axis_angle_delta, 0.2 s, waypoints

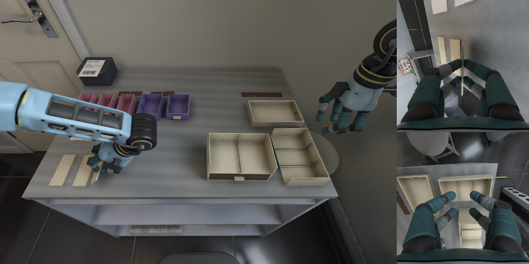R 435 -338 167, 0 1 -100, -100 4 1, 24, tips 19 -20 131, 19 20 131, -19 20 131, -19 -20 131. L 387 282 39, 0 71 -71, 0 -71 -71, 0, tips 19 6 131, 19 -7 131, -19 -7 131, -19 6 131. Base. Head 0 53. Camera 128 -1 537, 60 0 -80, 0 -100 0

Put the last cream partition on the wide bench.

right position: 0.0 0.0 0.0; thumb: 0.0 -0.1 0.0; index: 0.0 0.1 -0.1; middle: 0.0 0.0 0.0; ring: 0.0 0.0 0.0
left position: 0.0 0.3 -0.9; rotation: -0.75 -0.51 -0.42 0.2; gripper: 0.0; thumb: 0.0 -1.2 -0.5; index: 0.0 1.7 -0.9; middle: 0.0 1.8 -0.9; ring: 0.0 -1.8 -1.0
base: 0.0 0.0 0.0
